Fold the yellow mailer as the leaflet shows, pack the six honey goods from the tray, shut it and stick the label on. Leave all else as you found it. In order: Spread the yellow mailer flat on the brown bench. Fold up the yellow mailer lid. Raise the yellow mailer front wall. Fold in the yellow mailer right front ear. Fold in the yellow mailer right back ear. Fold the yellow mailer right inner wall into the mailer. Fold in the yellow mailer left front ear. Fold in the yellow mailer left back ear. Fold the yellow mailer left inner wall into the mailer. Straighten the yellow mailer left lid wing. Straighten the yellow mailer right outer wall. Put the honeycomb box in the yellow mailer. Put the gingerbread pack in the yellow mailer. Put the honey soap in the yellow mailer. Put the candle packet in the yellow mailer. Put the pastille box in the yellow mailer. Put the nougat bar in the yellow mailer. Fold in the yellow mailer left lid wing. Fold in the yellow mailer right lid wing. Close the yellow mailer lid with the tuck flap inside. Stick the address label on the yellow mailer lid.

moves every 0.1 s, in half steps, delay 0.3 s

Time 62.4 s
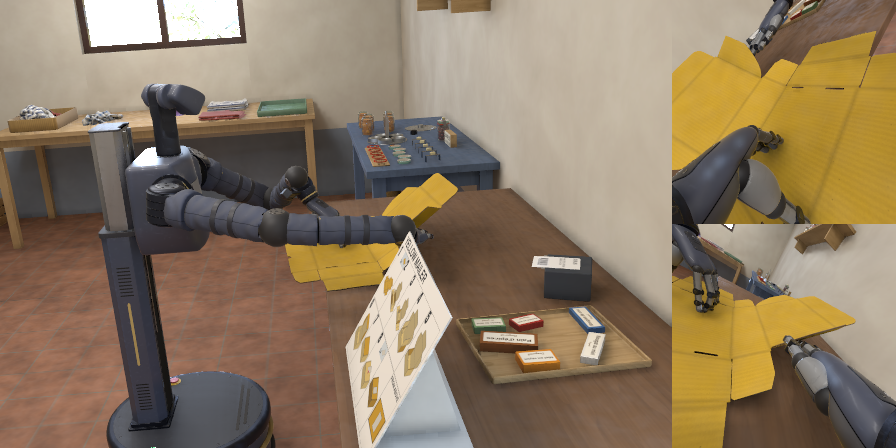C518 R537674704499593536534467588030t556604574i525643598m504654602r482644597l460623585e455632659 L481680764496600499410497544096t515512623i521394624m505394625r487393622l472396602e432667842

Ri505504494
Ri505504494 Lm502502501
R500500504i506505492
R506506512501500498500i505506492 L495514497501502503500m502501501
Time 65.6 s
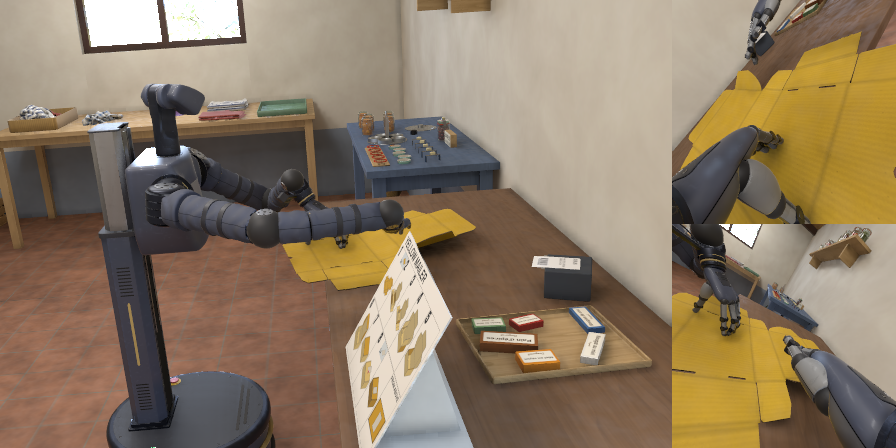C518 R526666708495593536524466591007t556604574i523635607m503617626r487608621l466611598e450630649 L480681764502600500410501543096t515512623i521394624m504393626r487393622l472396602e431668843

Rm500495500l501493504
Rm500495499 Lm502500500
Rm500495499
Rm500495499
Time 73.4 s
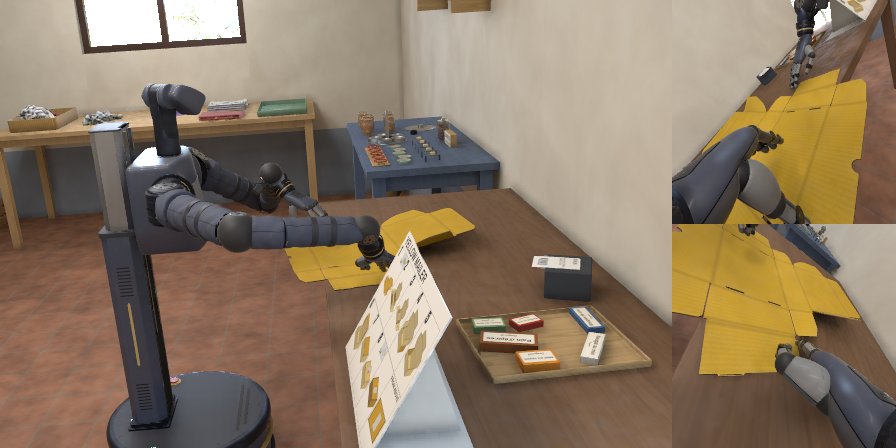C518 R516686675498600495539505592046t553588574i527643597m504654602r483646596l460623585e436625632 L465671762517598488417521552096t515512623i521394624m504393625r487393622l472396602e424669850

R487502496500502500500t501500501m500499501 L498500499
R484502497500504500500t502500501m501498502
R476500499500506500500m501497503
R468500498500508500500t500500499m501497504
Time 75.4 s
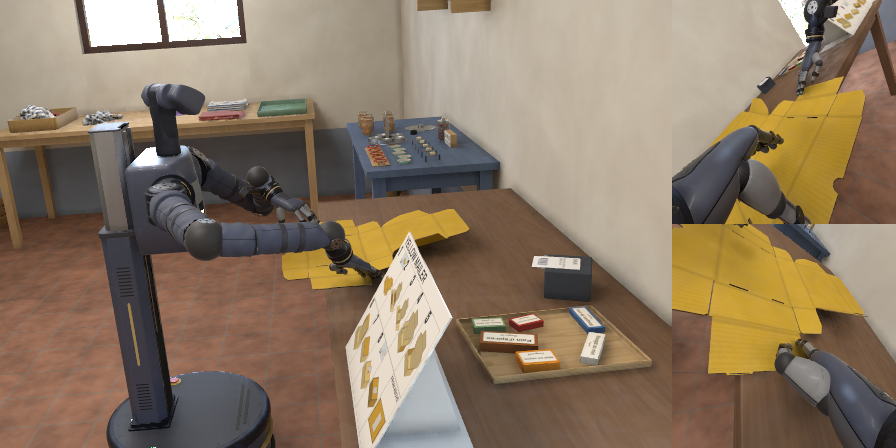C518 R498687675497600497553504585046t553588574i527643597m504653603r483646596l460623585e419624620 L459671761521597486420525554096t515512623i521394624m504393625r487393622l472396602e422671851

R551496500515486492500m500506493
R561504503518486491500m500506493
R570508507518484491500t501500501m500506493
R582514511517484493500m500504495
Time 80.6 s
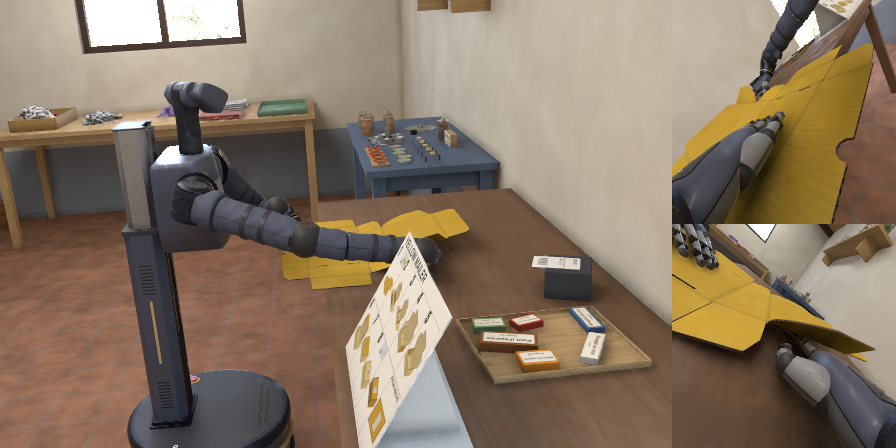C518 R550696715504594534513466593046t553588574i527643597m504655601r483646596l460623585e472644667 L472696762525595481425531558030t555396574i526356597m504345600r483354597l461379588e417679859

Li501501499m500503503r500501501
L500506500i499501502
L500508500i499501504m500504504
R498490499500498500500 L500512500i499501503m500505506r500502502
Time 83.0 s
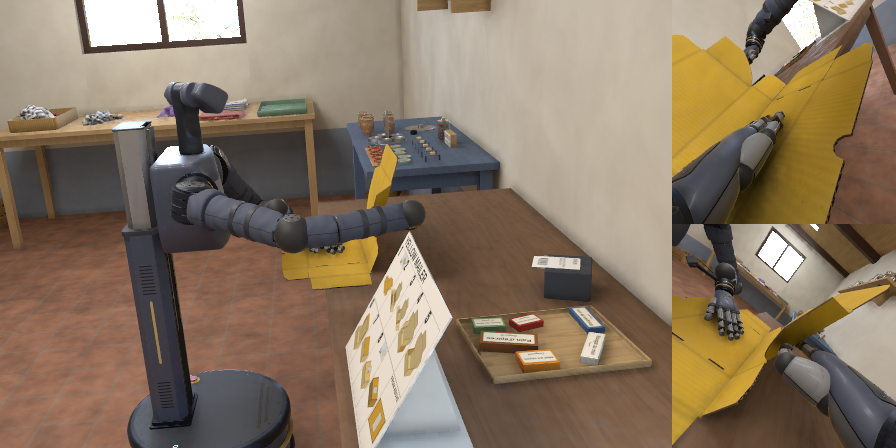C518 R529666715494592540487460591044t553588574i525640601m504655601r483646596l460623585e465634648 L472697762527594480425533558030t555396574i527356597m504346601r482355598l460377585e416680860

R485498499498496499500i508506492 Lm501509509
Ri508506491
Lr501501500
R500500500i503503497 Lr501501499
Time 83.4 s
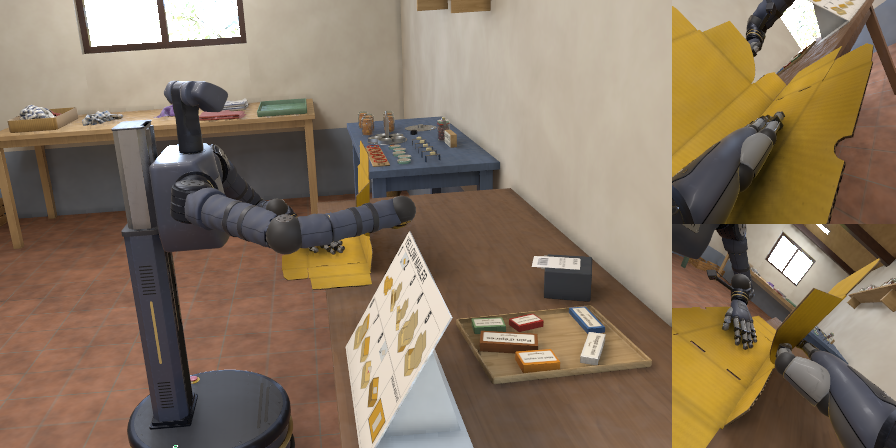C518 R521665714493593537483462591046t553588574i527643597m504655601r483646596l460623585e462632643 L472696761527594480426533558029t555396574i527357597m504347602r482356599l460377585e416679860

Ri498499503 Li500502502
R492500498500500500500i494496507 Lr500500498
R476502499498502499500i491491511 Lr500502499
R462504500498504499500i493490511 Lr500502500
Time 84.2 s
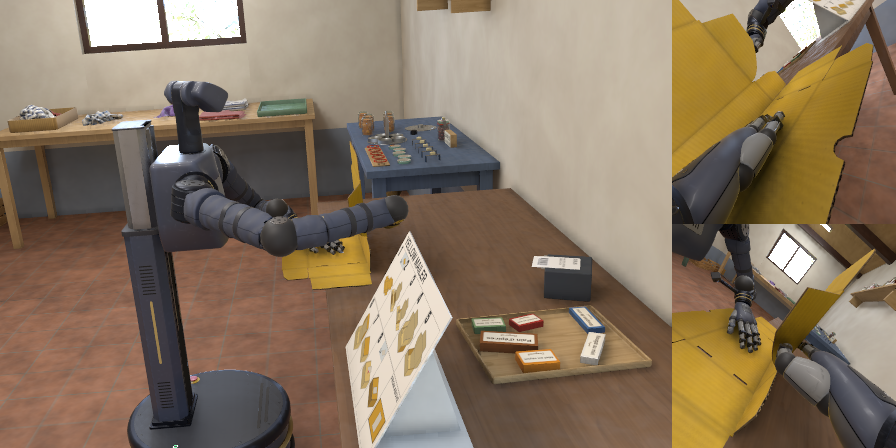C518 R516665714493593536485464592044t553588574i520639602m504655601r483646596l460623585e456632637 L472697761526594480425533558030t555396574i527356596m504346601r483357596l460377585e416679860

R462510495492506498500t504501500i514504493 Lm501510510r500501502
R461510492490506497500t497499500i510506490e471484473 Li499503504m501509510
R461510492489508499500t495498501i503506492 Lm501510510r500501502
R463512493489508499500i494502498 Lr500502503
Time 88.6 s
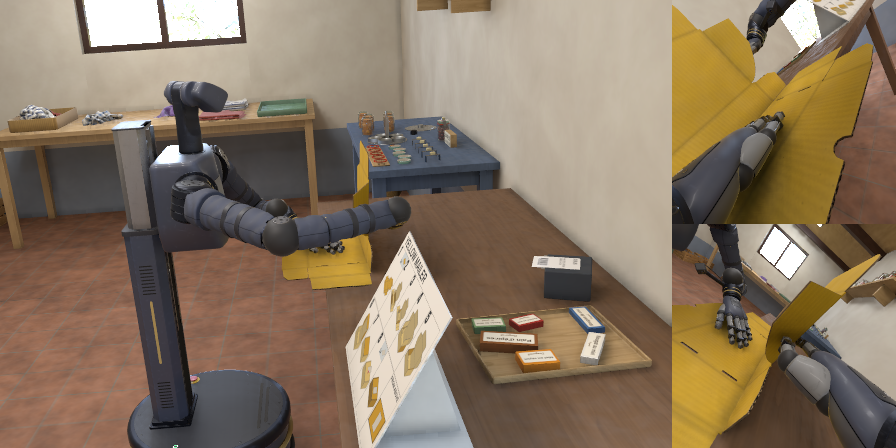C518 R519665714496593537491463592041t559593570i527643597m504656600r483646596l460623585e456632637 L472696761527594480426534558029t555396574i526357597m504347602r482355598l460377585e416680860

Lr500500499
Li500502502r500500499
Lr500500499
R500500500498500499500 Li500501501m501512512r500500498
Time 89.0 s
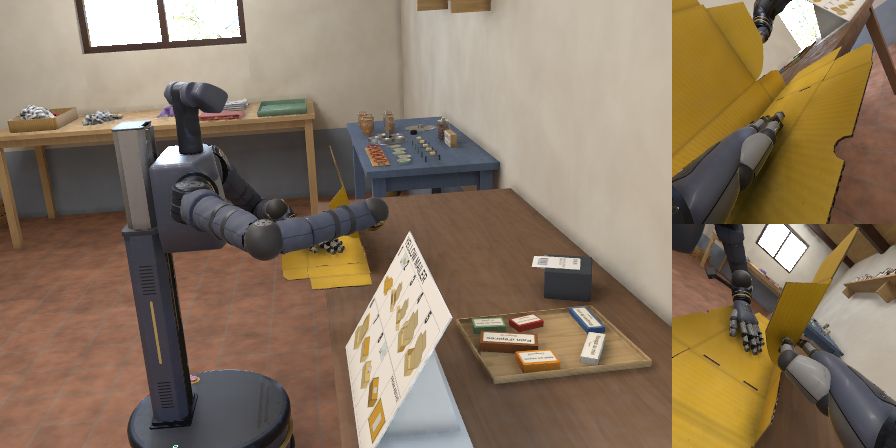C518 R510666713498594535494465594041t559593570i527643597m504656600r483646596l460623585e451631631 L472696761527594480426534558029t555396574i526357598m504347602r482355598l460377585e417679860

Lr500500498
R502500501 L499516502r500499497
R506502501 L504516502r500499496 B498500500
R513502502 L510516503r500498495 B495500500
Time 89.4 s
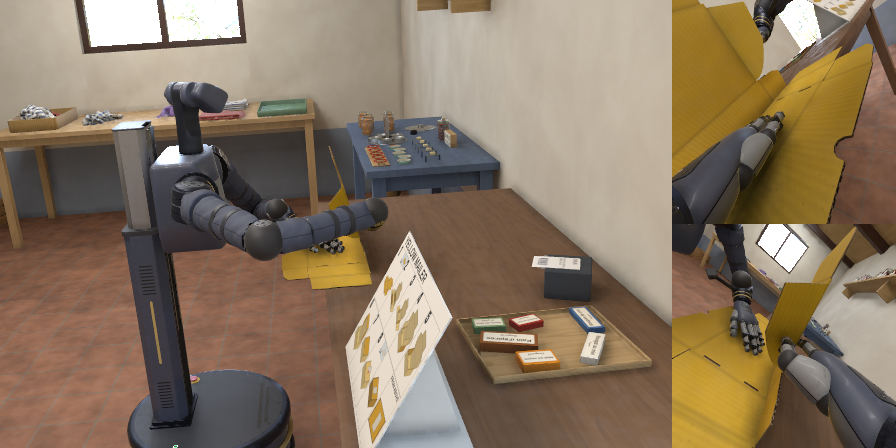C518 R510666713498594534494466594041t559593570i527643597m504656600r483646596l460623585e451631631 L472696761527594480426534558029t555396574i527357597m504347602r482356599l460377585e417679860

R517500502 L513516504r500498495 B492500500
R519500502 L518514504r500499499 B491500500
R523500502 L522514504r500502503 B489500500
R528500502 L525514503r500502504 B487500500
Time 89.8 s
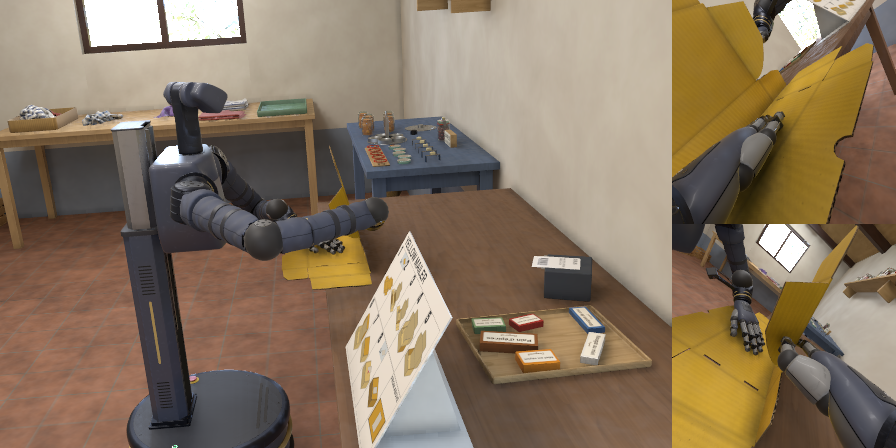C518 R510666713498594534493466594041t559593570i527643597m504656600r483646596l460623585e450631633 L472697762527594480426534558030t555396574i527357597m505346602r482355595l460377585e415679860

R528500502 L528514502 B486500500
R530502503 L530514503 B485500500
R532502502 L531514504 B484500500
R532502502 L531514504 B484500500
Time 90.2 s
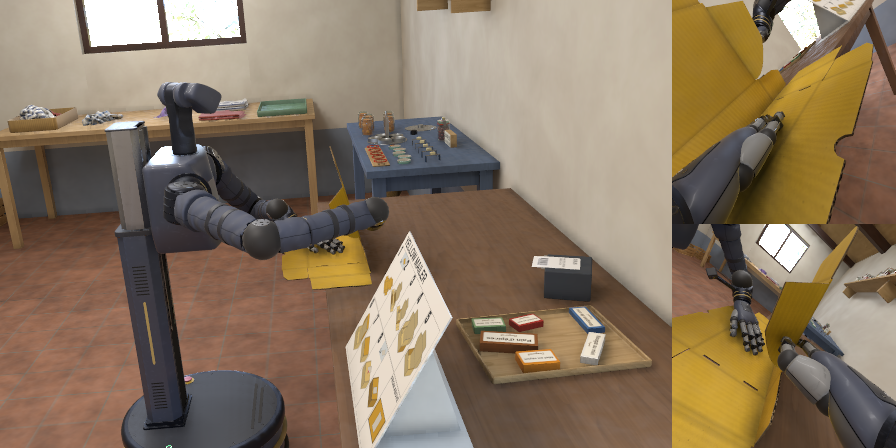C518 R510666713498594534493466594041t559593570i527643597m504656600r483646596l460623585e448631636 L472697762527594480426533558030t555396574i527356597m505346602r482355596l460377585e413678859

R530500501 L530514503m500513512 B485500500
R528500502 L528514502 B486500500
R526500501 L525514503r500501501 B488500500
R523502502 L521516503m500513512 B489500500
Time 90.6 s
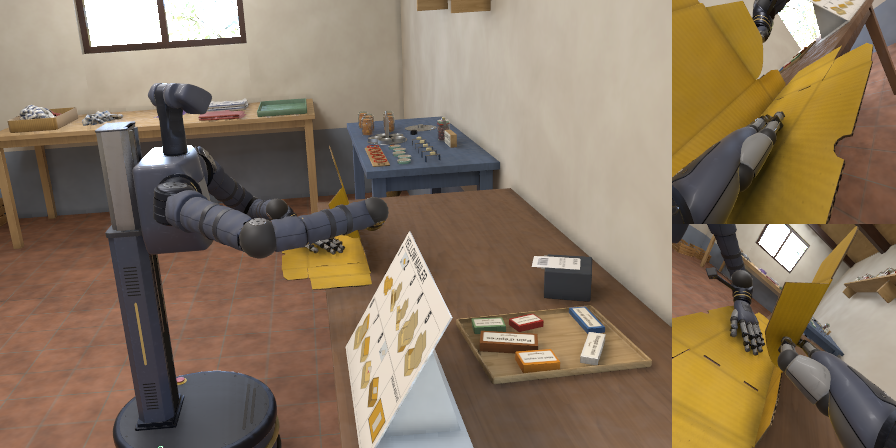C518 R510666713497594534493466594041t559593570i527643597m504656600r483646596l460623585e446632640 L472697762527594480425533558030t555396574i527356597m505346602r482355597l460377585e409677858

R521502503 L516516503 B491500500
R514502503 L512514503 B493500500
R511502501 L508514502m501514513 B495500500
hold
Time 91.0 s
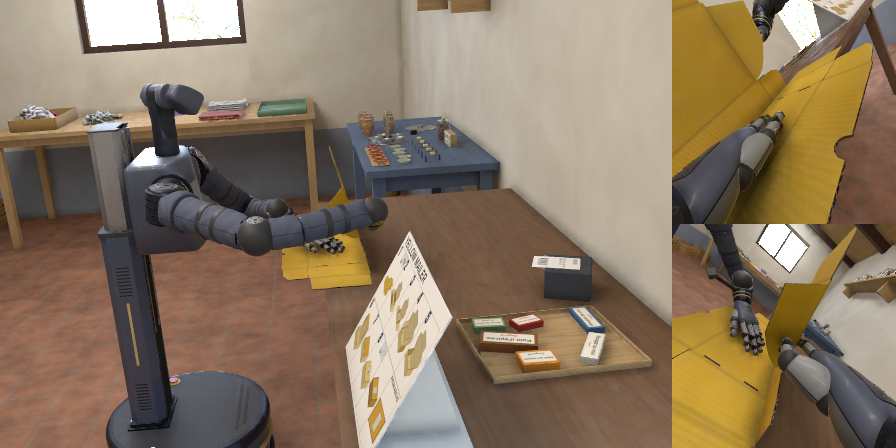C518 R510666713498594534493465594041t559593570i527643597m504656600r483646596l460623585e444632644 L472697762527594480426533558030t555396574i527356597m504346601r482355597l460377585e407676857

Lr501501501
Lm501514513
Lr501501501
Lr500501502
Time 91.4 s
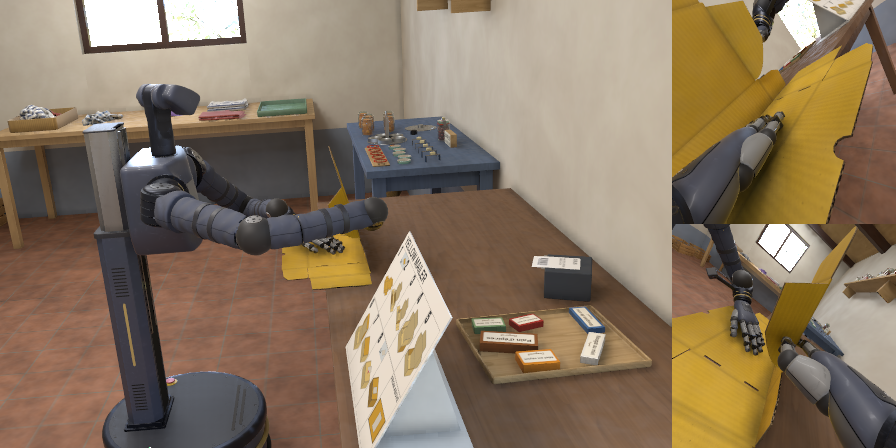C518 R510666713498594534494466594041t559593570i527643597m504656600r483646596l460623585e444632645 L472696762527594480425533558030t555396574i527356597m504347602r482355597l460377585e406676856

Lm501514513
hold
Lm501514514r500500501
hold
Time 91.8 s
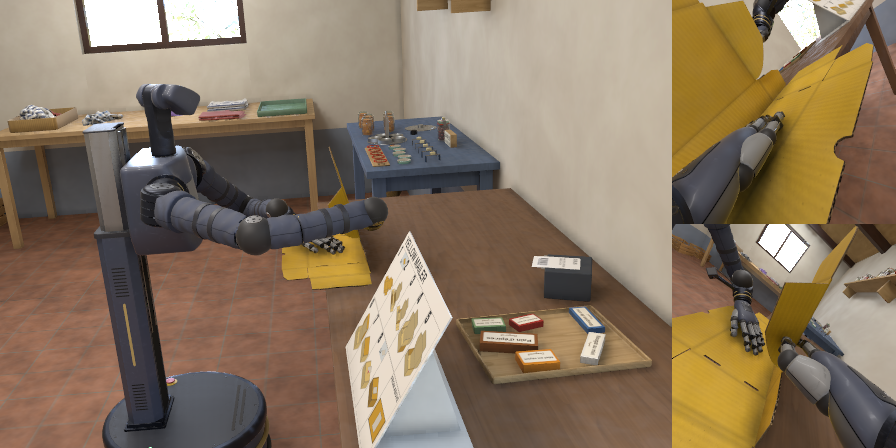C518 R510666713498594534494466594041t559593570i527643597m504656600r483646596l460623585e444632645 L472696762527594480425533558029t555396574i527357597m504347602r482355598l460377585e406676856

hold
L495502493500490500500m501514513r500501501
L488504488500480500500m501513513r500500499
L485506484503476504500i501500500m500512511
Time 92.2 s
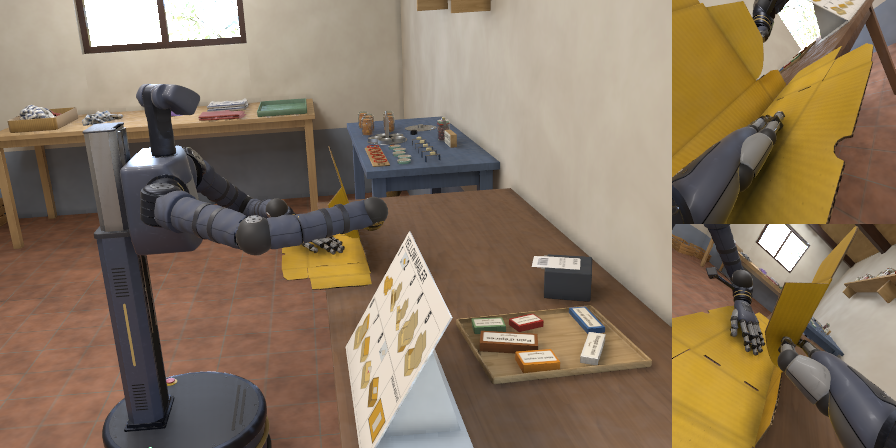C518 R510666713498594534494466594041t559593570i527643597m504656600r483646596l460623585e444632645 L472696762527594480426533558029t555396574i527357597m504347602r482355598l460377585e406676856

L485508486504474506500i500499499r500497496
L483508485502474505500m500509508
L483510485502474505500i500499499
L484510488502474505500m499508507
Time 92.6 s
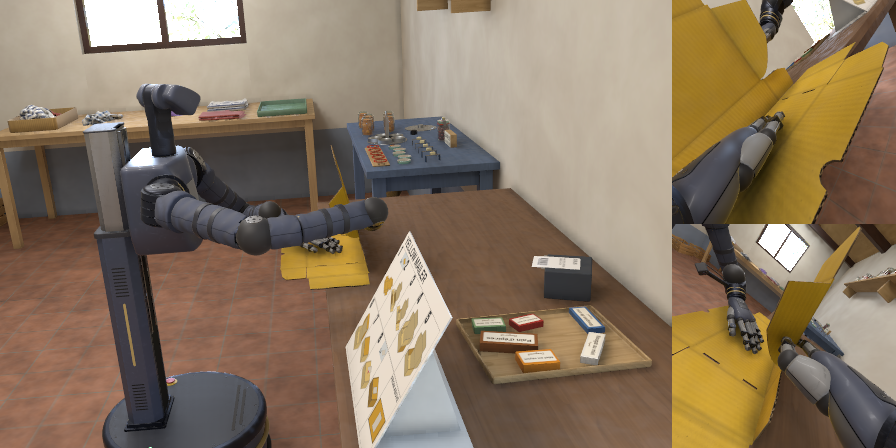C518 R510666713498594534494466594041t559593570i527643597m504656600r483646596l460623585e444632645 L470696759532593484418536545027t555396574i527358598m505350606r483358601l460377585e404683849

L482508487502474505500m499510509r499498497
L483508485502474505500m498509508r499498497
L485510484502474505500m498508507r499498496
L485510486502474505500r500497496
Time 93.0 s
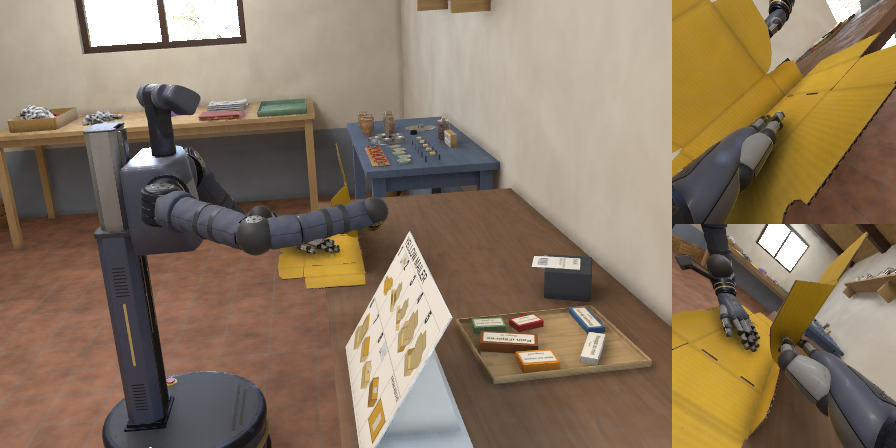C518 R510666713498594534494466594041t559593570i527643597m504656600r483646596l460623585e444632645 L467696756534593489411536529028t555396574i527357597m506349605r483357600l460377585e403690839

L484508488500476504500m498507506r500497495
L488508492500484504500r500497495
Lr500497495
Lm498508507r500498495
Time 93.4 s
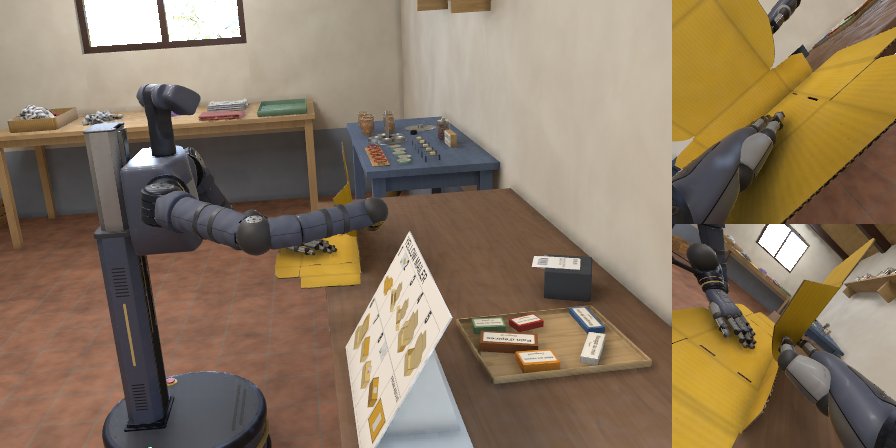C518 R510666713498594534494466594041t559593570i526644597m504656600r483646596l460623585e444632645 L464696753536593495407536512028t555396574i527357597m505349604r482357600l460377585e401695828

hold
Lm498508508r500499498
L500510500r500500501
R497500501 L500512500
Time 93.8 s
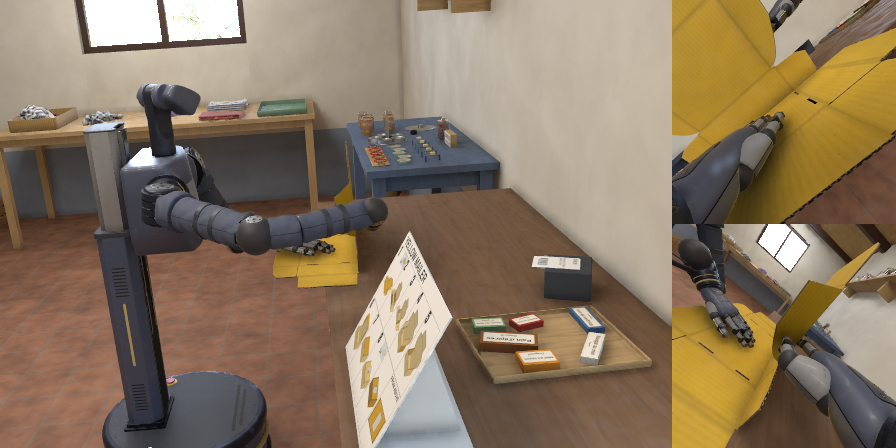C518 R510666713498594534494466594041t559593570i526644597m504656600r483646596l460623585e444632645 L463697752536593497407536510029t555396574i527357597m505348603r482355596l460377585e401696826

R482500505500502500500 Lm499507508
R467502508497506501500
R460502509497508501500i501500500 Lm499507508
R460502509497506501500i502500500 Lm499507507
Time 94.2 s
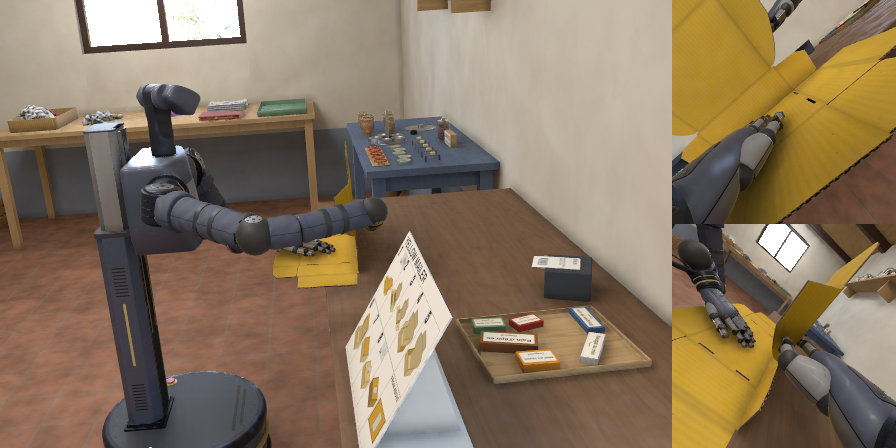C518 R508666714498594534494466594041t559593570i526643597m504656600r483646596l460623585e443632644 L463697752536593496407536510029t555396574i527356597m504347602r482355597l460377585e401696826

R460504505496504500500
R461510503494504499500 Lm500506507
R461514499491504500500
R461518497489504499500i500500499e476488475
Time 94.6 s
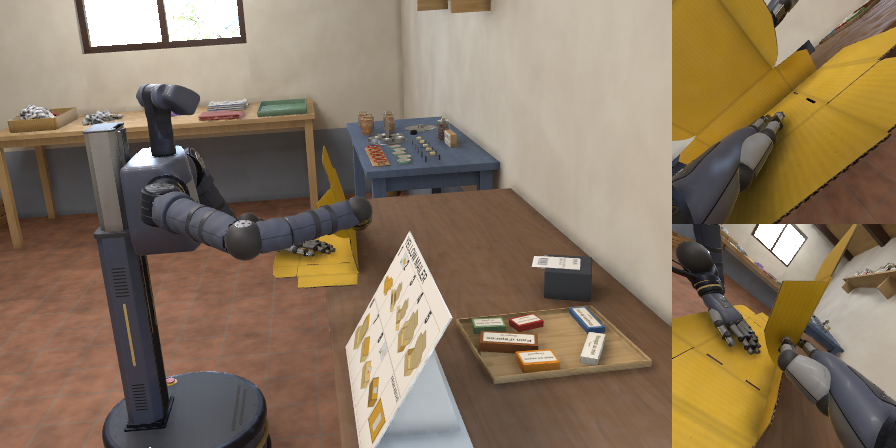C518 R499667715499595531499469595041t559593570i527643597m504656600r483646596l460623585e437632636 L463697752536593496407537510029t555396574i527356597m504347602r482355597l460377585e401696827

R466522497489506499500i499499500e479486479 L501508503m500507507
R469526496487506500500i498499501 L501508503501500507500m500510510
R470528497486506502500i498498502 Lm500510509
R472530498484506501500i499497504 Lm500507507
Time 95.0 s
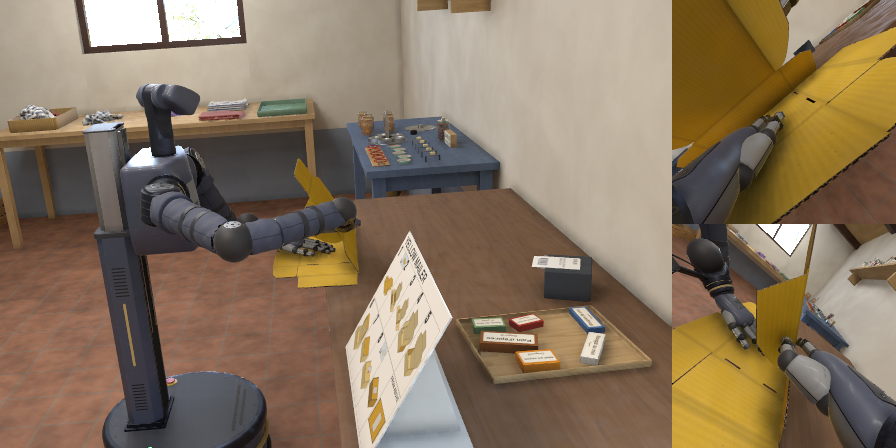C518 R491671714501597525503475597042t559593570i527644595m504656600r483646596l460623585e432630631 L463697752536593496407537510030t555396574i527356597m504347603r482355597l460377585e401696827

R473532496479506501500i501497505 Lm500505505
R476530495479506501500t500501500i503495507 Lm499506506
R485522499486502502500i506493508
R493516501i508490512
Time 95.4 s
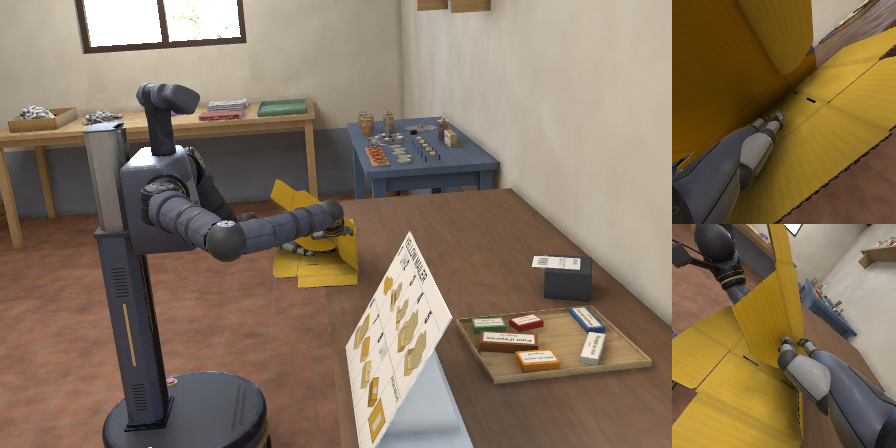C518 R485676713501599513508487599043t559593570i524646594m504656600r483646596l460623585e429629628 L463697752536593497407536510030t555396574i527356597m504347602r482355597l460377585e401696827

R497514501493498501500i511493508 Lm500506506
Ri513497502 Li499501500
Ri513500498
R500510500i512502494 Lm500507507
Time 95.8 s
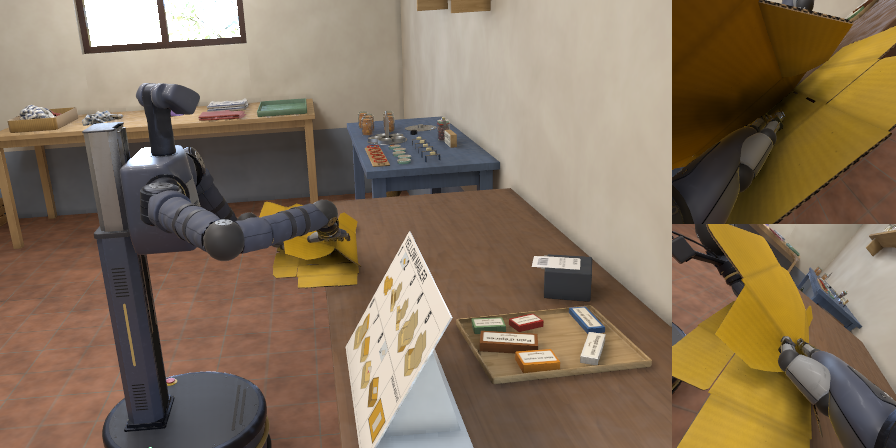C518 R484678713501599510510489599041t559594570i527645595m504656600r483646596l460623585e428628628 L463697752536593497407536510030t555396574i527356596m504346602r482355597l460377585e401696827

R512494503504490500500i509503493 Li500501502r500501501
R524476505516484499500i504504493m500501498 Lm500507508
R536468504517484497500i497504493m500501499 Lm500508508
R542464505514490498500i489504495m500500499 Li500501501
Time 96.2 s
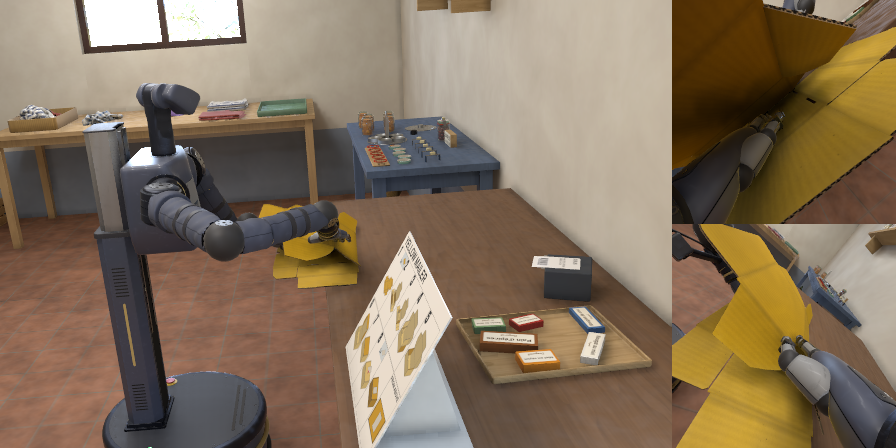C518 R485677713501599513509487599043t559594570i534648590m504656600r483646596l460623585e429629628 L463697752536593497407536510030t555396574i526356596m504347601r482355597l460377585e401696827

R547468505513492500500i486499502 Lm500507507
R551474505513494500500i494497506e529500527 Lm500507508
R555480502512494499500i501495507m500503497 Lm500508508
R556484498512496499500i504496505 Lm500507508
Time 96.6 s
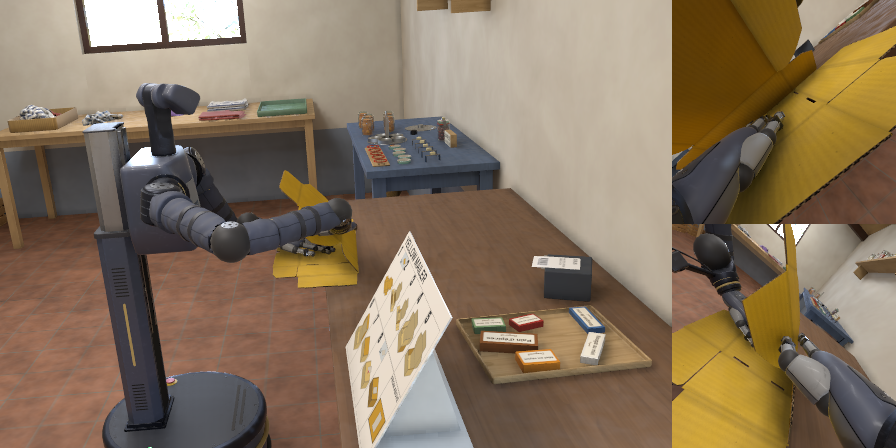C518 R493670714500597525501475597043t559594570i525651587m504654602r483646596l460623585e433631632 L463697752536593497407536510029t555396574i527357597m504347602r482355597l460377585e401696827

R557494497511496501500i503496505m500502497
R557502497509496500500m500498502
R558506495507498499500
R557512492504498500500 Li500501501
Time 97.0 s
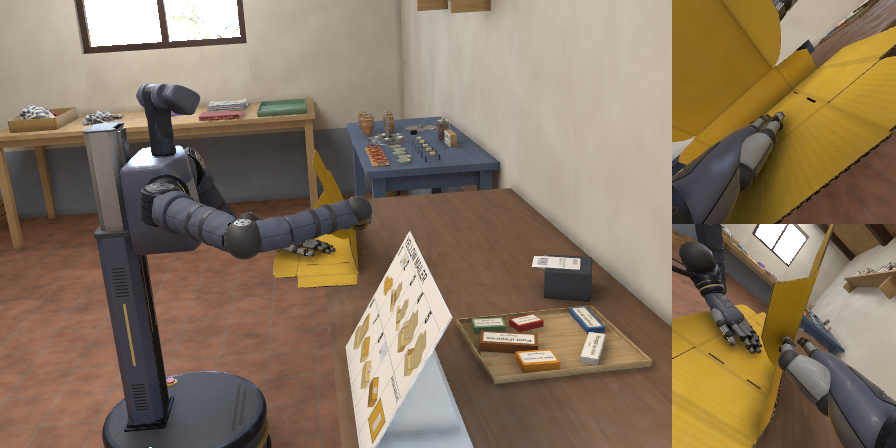C518 R505667714498594534497466594041t559594570i526645595m504656599r483646596l460623585e440632640 L463697752536593497407536510030t555396574i527357597m504347602r482355597l460377585e401696827

R554518486502500501500
R545522480500504500500
R530524466498512499500e504500506
R515522456498516499500e488500479 Lm499507507e507498499
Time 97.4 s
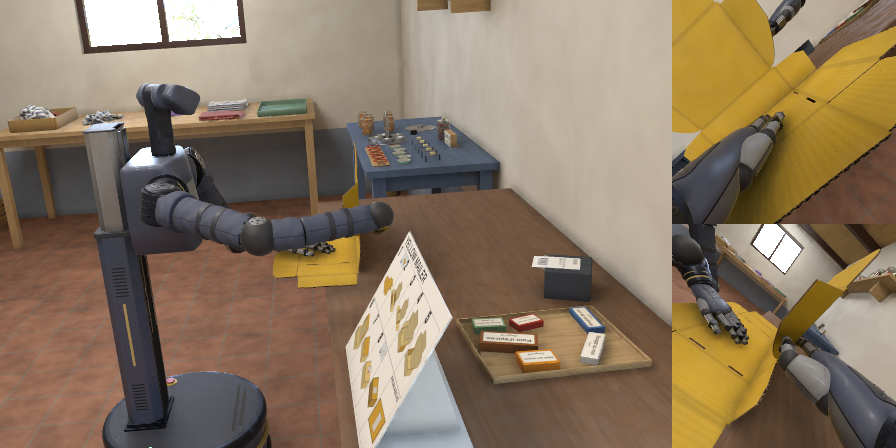C518 R517669712497593538496462592039t559594570i527644597m504654602r483646596l460623585e447634651 L463697752536593497407536510030t555396574i527357597m505347602r482355597l460377585e401696827

R505512467
R503504488 Li500501502
Li500501502
hold
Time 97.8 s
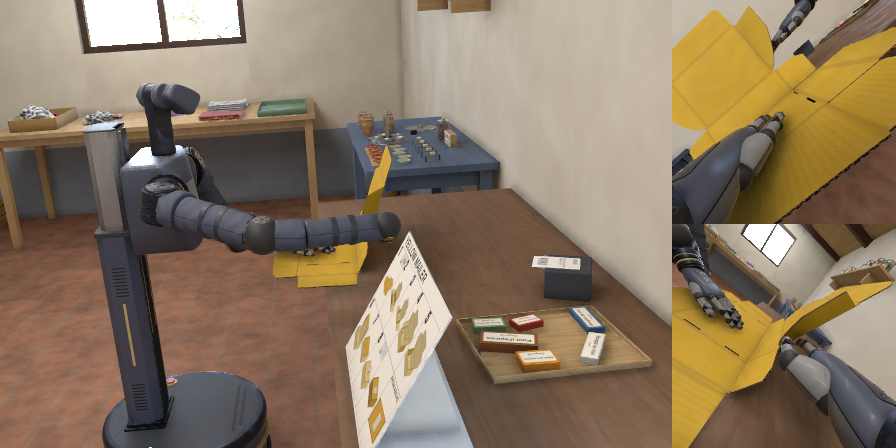C518 R521673705501593538503462593039t559594570i527644597m504654602r483646596l460623585e447635650 L463697752536593497407536510030t555396574i527357597m504347602r482355597l460377585e401696827

Li500501501
Li500502502
R500502500 Li500501501
Li500501500m500507507
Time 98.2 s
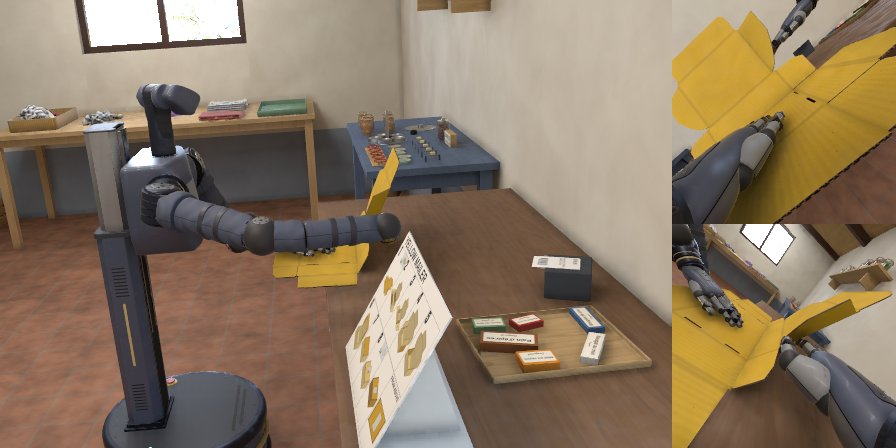C518 R521673705501593537503463593039t559594570i527644597m504654602r483646596l460623585e447635650 L463697752536593497407536510030t555396574i527356597m504347602r482355597l460377585e401696827

R502504501
R502502501
Li500501502
hold
R495500482500504500500
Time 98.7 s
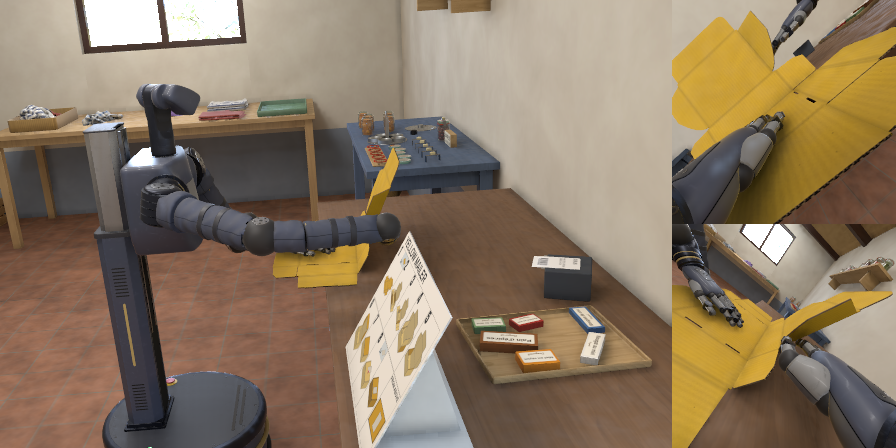C518 R521673705501593537503463593039t559594570i527644597m504654602r483646596l460623585e447635650 L463697752536593497407536510029t555396574i527357596m504347602r482355597l460377585e401696827

R485500448503506499500 Li500501501
R476500422503508499500
R475500414502510501500
R480500435502508501500
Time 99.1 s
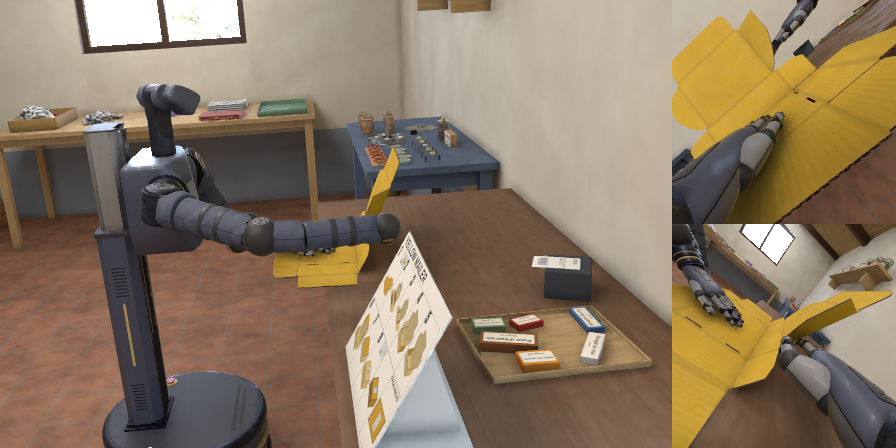C518 R520673702502593537505463593039t559594570i527644597m504654602r483646596l460623585e444635646 L463697753536593496407536510030t555396574i527356597m505347602r482355597l460377585e401696827

R492500470
hold
hold
hold
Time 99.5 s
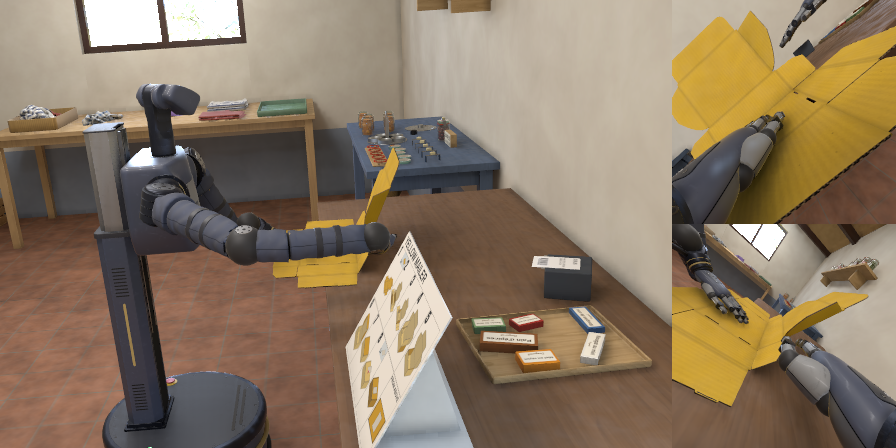C518 R515673687504592539510461592039t559594570i527644597m504654602r483646596l460623585e437636637 L463697752536593497407536510029t555396574i527357597m504347602r482355597l460377585e401696827

R500496500e501488498 L500504500
R500486500e501478498 L500492500e504484497
R500470500e500466500 L500476500e503468499
R499456502e502458501 L500460500e504458497
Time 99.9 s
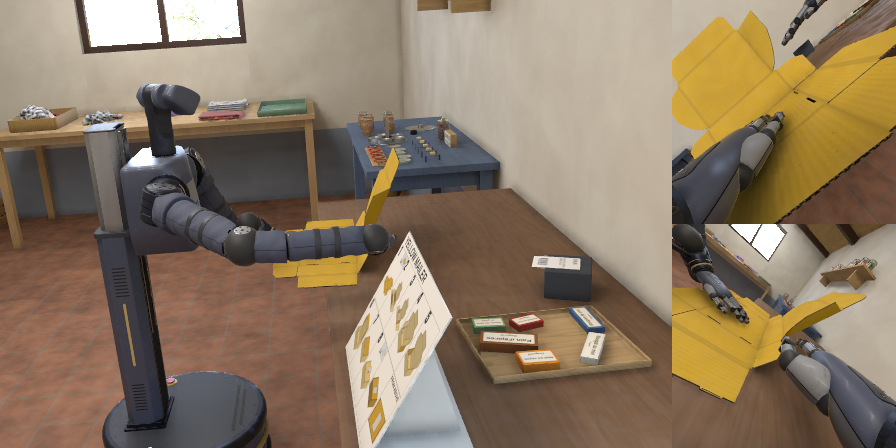C518 R516672687504592539510461592039t559594570i527644597m504654602r483646596l460623585e437635638 L463697752536593497407536510029t555396574i527357597m504347602r482355597l460377585e401696827

R499444502e500452500 L499446502i500499499m500500501e505456494
R500448500e500454500 L499446502m500495495e504458495
R500458500e500458500 L500456500m500494494e503458499
R500462500e500460500 L501460498e501458498
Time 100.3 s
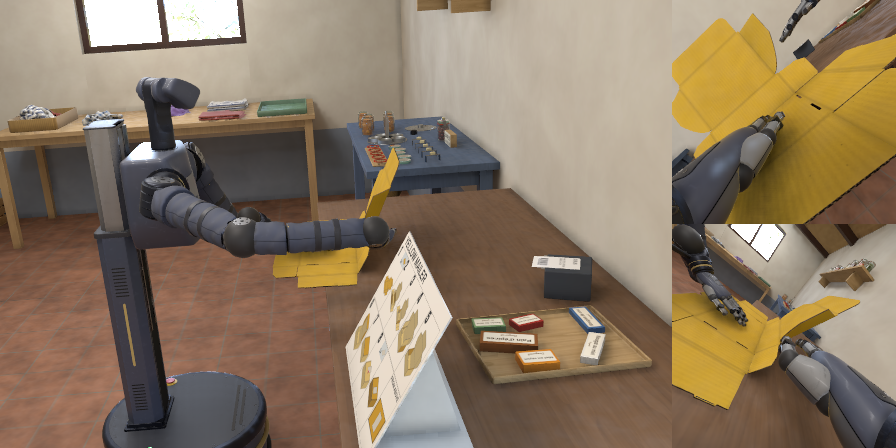C518 R516665687504592539510461592039t559594570i527644597m504654602r483646596l460623585e437626637 L463691752534594497406534510026t555396574i527357598m504353609r482356598l460377585e402688826

R500460500e500460500 L500460500e500458500
R500460500e500460500 L500460500m500499499e499460502
R499462502e500462500 L500462500e497460501
R500470500e499462502 L500470500e494460504
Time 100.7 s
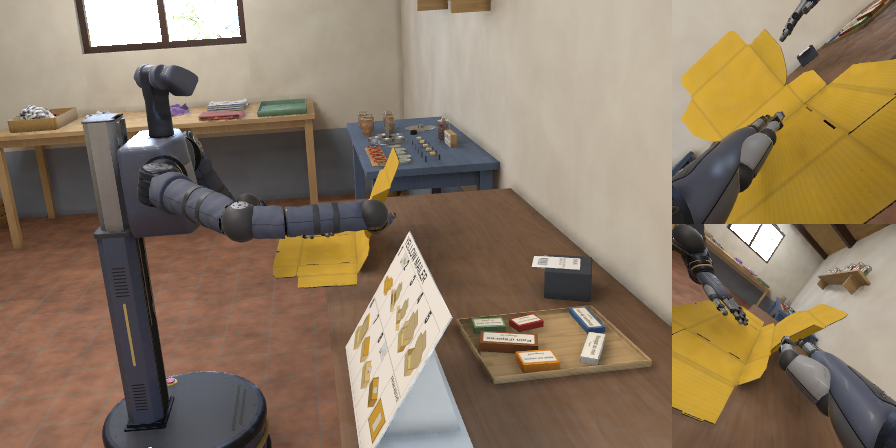C518 R516655687504592539510461592039t559594570i527644597m504654602r483646596l460623585e437617637 L463680752533594497406534510029t555396574i527356597m504347603r482356598l460377585e403679826

R500484500e501476503 L500484500e496472505
hold
hold
hold
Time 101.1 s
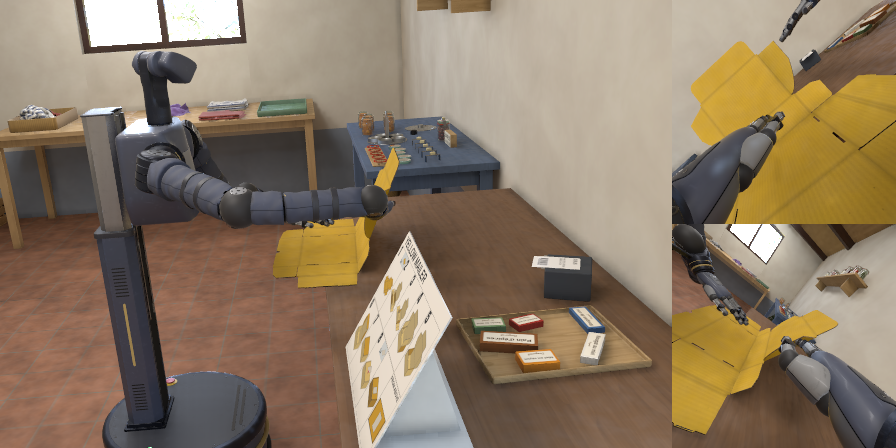C518 R516648687504592539510461592039t559594570i527644597m504654602r483646596l460623585e437610638 L463673752533594497406534510030t555396574i527356597m504346602r482356598l460377585e402671827

hold
R459514507503506499500 L503500517500512500500
R421530513505514498500 L506504534500524500500
R403536517505516498500 L507504541502530501500
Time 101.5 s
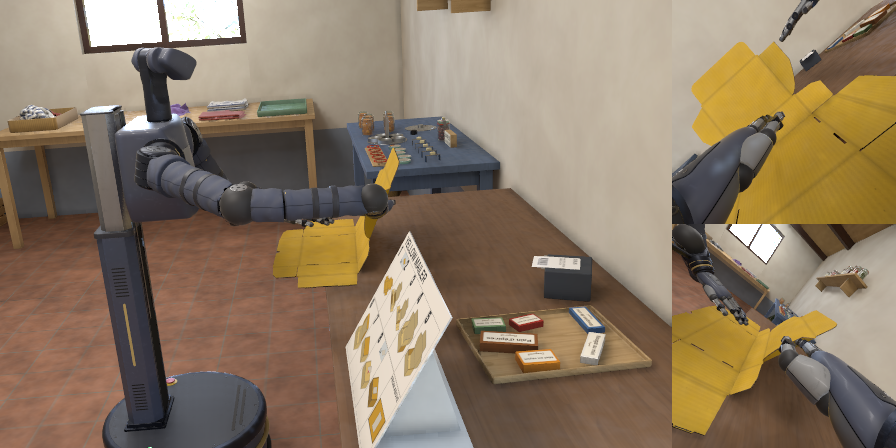C518 R516648687504592539510461592039t559594570i527644597m504654602r483646596l460623585e438610638 L463673752533594497406534510030t555396574i527356597m504346602r482356598l460377585e402671827

R404534520505516498500e407498435 L505504540501532503500
R407538522507518499500e413490446 L509506540499532502500
R410540521507518499500 L510506538499530502500
R413536520507516499500 L511506537499530502500
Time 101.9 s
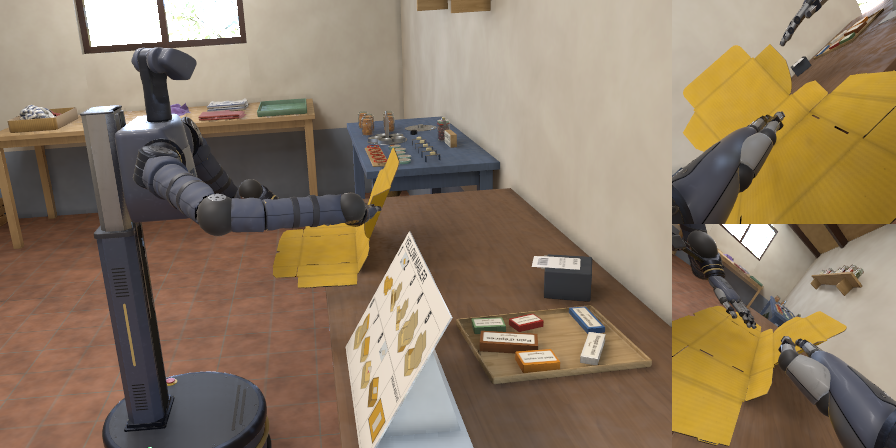C518 R500654690509591541518459589039t559594570i527644597m504654602r483646596l460623585e419612623 L464674759532594492409533527030t555396574i527356597m504346602r482356598l460377585e400664843

R415536519505516498500 L509508536499530502500
R419534521505516498500 L510508534499530502500
R422534522505516498500 L511508532501530503500
R432532520504514500500 L510508529502528501500
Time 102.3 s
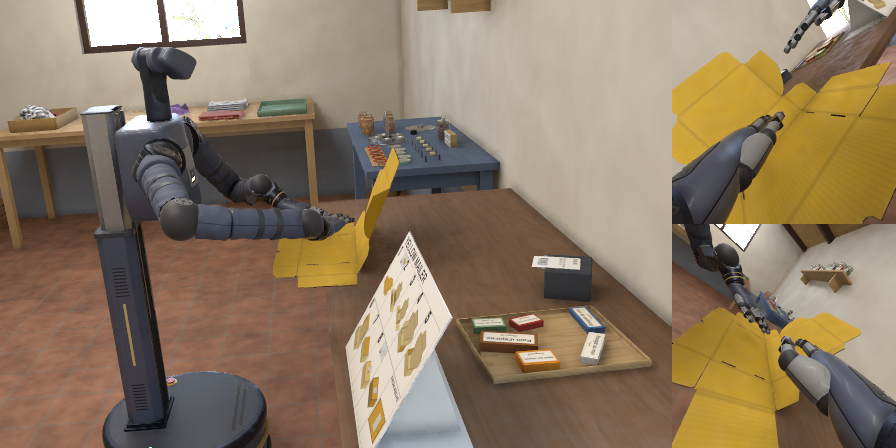C518 R481662694515589543529454584039t559594570i527644597m504654602r483646596l460623585e402610615 L466676767528595485418531547030t555396574i527356597m504346602r482356598l460377585e399653859

R441528516504512500500 L508506524500526500500
R450524516504512500500 L506504519499522502500
R464520516503510499500 L506504514499516502500
R475514515501510498500 L504504511499510502500
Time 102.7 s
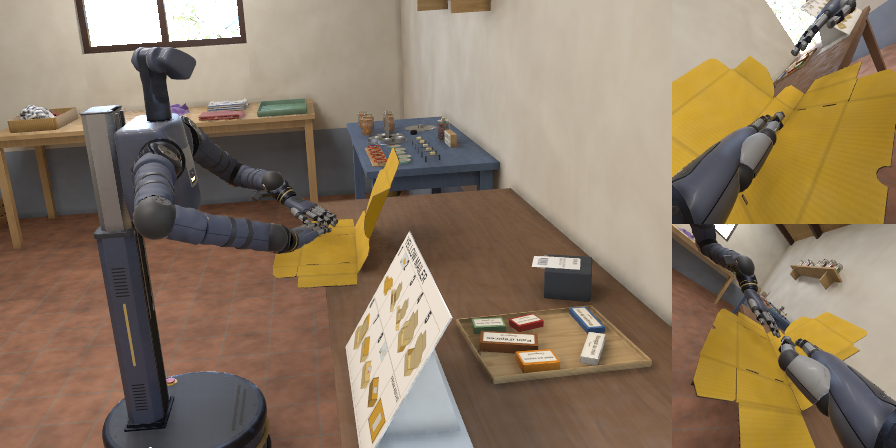C518 R466669699521587544538451579039t559594570i527644597m504654602r483646596l460623585e392607612 L468677773523595481430530564030t555396574i527356597m504346602r482356598l460377585e399642868

R480512515503510499500 L503502508500508500500
R479512512502510501500 L503504508500510500500
R479510512500508500500 L504502506500510500500
R479510516501508498500 L503502508501510503500
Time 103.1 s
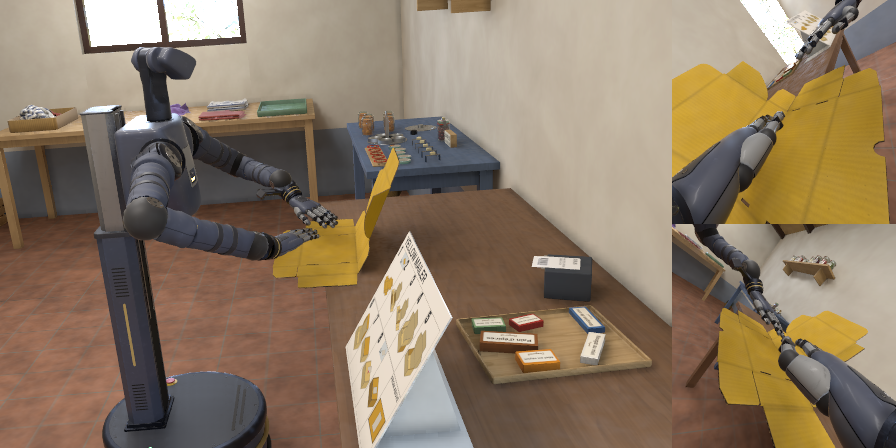C518 R459673702526586543544450574039t559594570i527644597m504654602r483646596l460623585e388609611 L469678776520595478437530572030t555396574i527356597m504346602r482356598l460377585e400636871

R468522533501516498500 L506504514501516503500
R456532554501526498500e468576516 L510510520500526500500
R452534572502530496500e476594526 L514510522500530500500
R454532585504530495500e479612543 L516510521500530500500e523480498
